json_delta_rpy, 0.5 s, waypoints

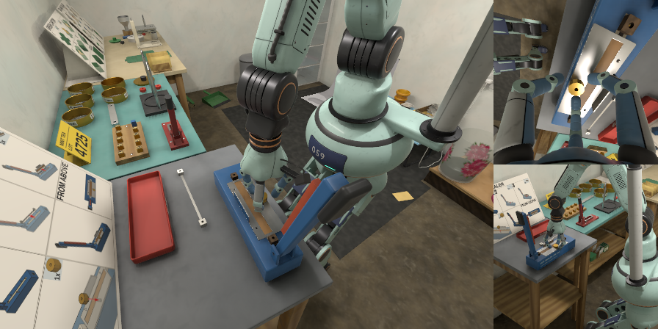R 353 69 78, 0 0 -100, 94 -33 0, 42, tips 0 -29 147, 25 14 146, -25 15 146. Base. Camera 586 342 498, -42 -61 -67, -81 58 -2

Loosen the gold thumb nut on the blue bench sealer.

{"arm": {"position": {"x": 0.0, "y": 0.0, "z": 0.1}, "rotation": {"roll": 0.1, "pitch": -0.2, "yaw": -61.0}, "thumb": {"thumb_x": 0.0, "thumb_y": -0.3, "thumb_z": 0.2}, "index": {"index_x": 0.1, "index_y": 0.1, "index_z": 0.0}, "middle": {"middle_x": 0.1, "middle_y": -0.1, "middle_z": 0.0}}, "base": {"forward": -0.1, "left": 0.1, "turn_left": 0.0}}
